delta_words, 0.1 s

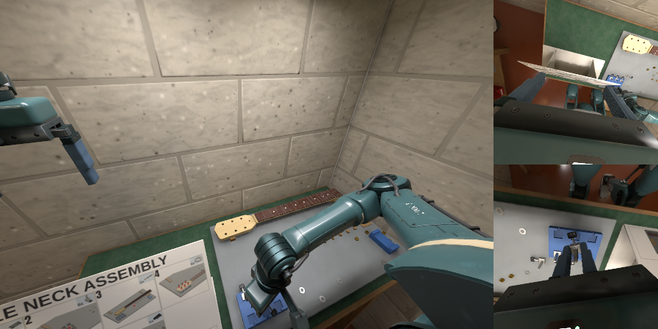R 50 516 170, -1 100 -1, -74 -1 -67, 19. L -314 161 198, 0 100 0, 93 0 37, 110. Base. Head -22 32. Camera 609, 0 53 85, 100 0 0

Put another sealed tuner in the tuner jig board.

R left 28 down 15 near 14 cw 16 close 10 L right 0 B500500500
